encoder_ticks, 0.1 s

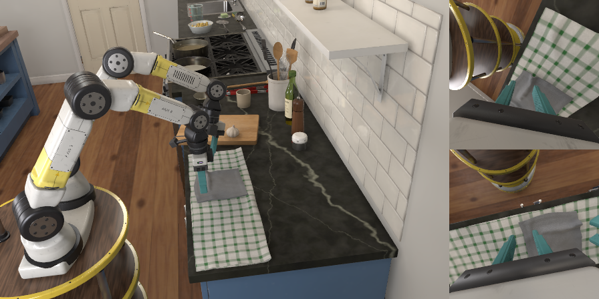R joints -26 31 -3 99 -9 54 29, 566 40 71, 1 0 -100, -1 100 0, 44. L joints 14 34 8 86 0 76 -79, 581 198 82, -26 -27 -93, 91 25 -32, 44. Camera 582 -1185 939, 5 86 -51, 99 -10 -7
1749,2397,2016,3173,1949,2660,2374,44,2209,2430,2140,3028,2052,2912,1152,44

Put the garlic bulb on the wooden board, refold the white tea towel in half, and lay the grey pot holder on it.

1767,2347,2014,3175,1950,2707,2346,44,2237,2416,2136,2979,2048,2980,1122,44
